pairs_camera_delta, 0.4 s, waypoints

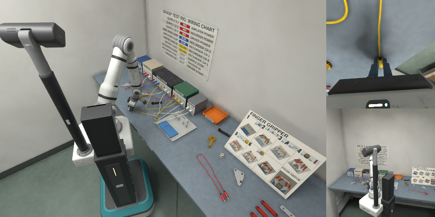R -263 6 1461, -33 64 70, -23 66 -71, 13. Base. Camera 1015, 1 -73 -68

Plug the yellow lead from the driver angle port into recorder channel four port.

position x=+5 y=-114 z=-93 rotation rx=-0.1 ry=+17.7 rz=+16.7 grip=-12 | base forward=+0 left=+0 turn_left=+0.0
